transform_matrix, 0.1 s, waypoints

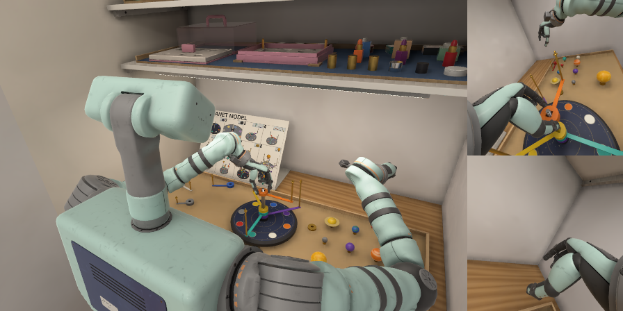R 670 -296 201, 52 6 -85, 71 -58 40, 35, tips 13 6 104, 13 71 105, 5 37 62. L 504 42 153, -29 -29 -91, -74 67 2, 17, tips 13 -19 104, 13 -58 105, 5 -38 52. Base. Camera -220 -345 737, 72 50 -48, 54 -84 -6
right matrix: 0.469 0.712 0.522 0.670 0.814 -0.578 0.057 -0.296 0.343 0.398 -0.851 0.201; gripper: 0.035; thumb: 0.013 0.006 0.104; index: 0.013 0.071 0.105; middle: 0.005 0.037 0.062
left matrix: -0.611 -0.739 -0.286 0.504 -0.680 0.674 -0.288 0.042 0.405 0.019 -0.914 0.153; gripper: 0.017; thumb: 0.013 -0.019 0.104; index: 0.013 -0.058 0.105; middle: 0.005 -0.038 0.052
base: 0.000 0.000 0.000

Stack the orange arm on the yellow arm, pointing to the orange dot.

right matrix: 0.469 0.712 0.522 0.670 0.814 -0.578 0.057 -0.296 0.342 0.399 -0.851 0.201; index: 0.013 0.072 0.105
left matrix: -0.615 -0.739 -0.276 0.505 -0.680 0.674 -0.289 0.041 0.399 0.010 -0.917 0.140; gripper: 0.002; thumb: 0.017 -0.054 0.089; index: 0.019 -0.023 0.088
base: 0.000 0.001 -0.001
